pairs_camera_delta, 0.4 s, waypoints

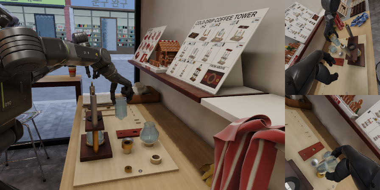R -97 25 877, -2 96 27, 82 -14 56, 50, tips 14 11 124, 24 77 126, 6 75 126, -10 42 56, -22 42 51. L -274 -104 1037, -2 96 27, -82 -17 55, 30, tips 15 -24 124, 24 -70 125, 6 -69 125, -10 -40 66, -21 -39 60. Base. Camera 1281, 2 -96 -27

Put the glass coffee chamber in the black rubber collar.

R: position x=-122 y=-39 z=-14 rotation rx=+0.1 ry=-3.7 rz=-0.5 grip=-14 thumb thumb_x=+1 thumb_y=+19 thumb_z=-3 index index_x=-1 index_y=-9 index_z=-1 middle middle_x=+0 middle_y=-10 middle_z=-2 ring ring_x=+0 ring_y=-1 ring_z=+1 little little_x=+0 little_y=+0 little_z=+0 | L: position x=+0 y=+0 z=-1 grip=+1 thumb thumb_x=+0 thumb_y=+0 thumb_z=+0 index index_x=+0 index_y=+0 index_z=+0 middle middle_x=+0 middle_y=+0 middle_z=+0 ring ring_x=+0 ring_y=+0 ring_z=+0 little little_x=+0 little_y=+0 little_z=+0 | base forward=+0 left=+0 turn_left=+0.0
